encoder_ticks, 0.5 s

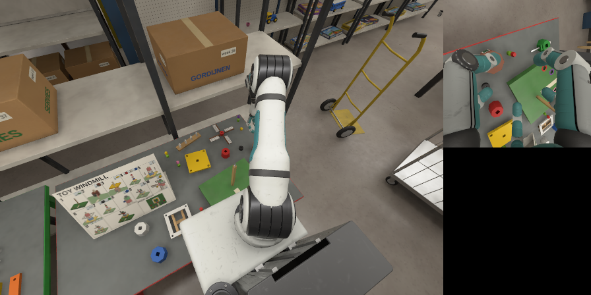R joints 31 57 77 -18 73 -134, 475 -340 215, -51 -3 -86, -33 93 16, 88, tips 0 -52 147, 49 -16 146, 30 42 146, -30 42 146, -49 -16 146. Torso joints 839. Base. Camera 6 152 993, 49 -25 -83, -46 -89 0
2406,2697,2925,1845,2874,527,88,0,-52,147,49,-16,146,30,42,146,-30,42,146,-49,-16,146,839,0,0,2048

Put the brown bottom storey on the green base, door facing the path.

2406,2699,2924,1845,2873,527,88,0,-52,147,50,-16,146,31,42,146,-31,42,146,-50,-16,146,789,0,0,2048
